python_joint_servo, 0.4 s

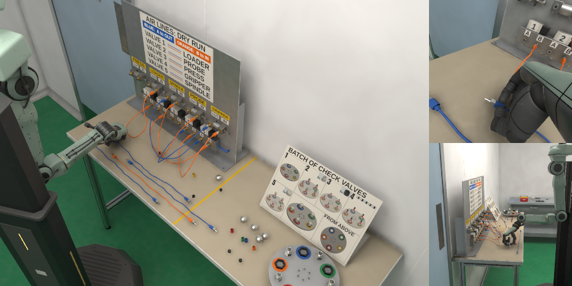R joints 24 -14 106 27 -59 -11, 478 -48 18, 9 34 -94, 97 -24 0, 0, tips 22 41 128, 25 68 130, 8 52 85, -13 49 76. Torso joints 792. Base. Camera -844 -903 1464, 69 18 -70, 25 -97 0
arm.servo_j([0.421, -0.248, 1.849, 0.463, -1.022, -0.189])
arm.gripper.move(0.000)
arm.move_thumb(0.022, 0.041, 0.128)
arm.move_index(0.025, 0.068, 0.130)
arm.move_middle(0.008, 0.052, 0.085)
arm.move_ring(-0.013, 0.049, 0.076)
torso.move(0.792)
base.move(0.000, 0.000, 0.000)

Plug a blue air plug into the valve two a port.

arm.servo_j([0.428, -0.248, 1.879, 0.460, -1.053, -0.182])
arm.move_thumb(0.023, 0.048, 0.125)
arm.move_index(0.026, 0.061, 0.128)
arm.move_middle(0.008, 0.052, 0.081)
arm.move_ring(-0.013, 0.050, 0.071)
